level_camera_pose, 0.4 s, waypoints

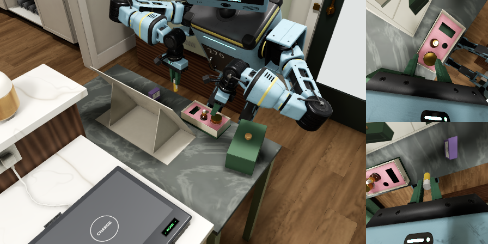R -36 891 1173, -1 100 0, -73 -1 68, 18. L 129 894 991, -27 96 9, 34 0 94, 43. Base. Camera 1022, 0 70 71, 100 0 0
R491723543499600500427499568018 L532724498473596509534500594043 B500500500

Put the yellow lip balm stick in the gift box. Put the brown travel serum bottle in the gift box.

R502723534500600500427500568013 L541719488482598506535500593043
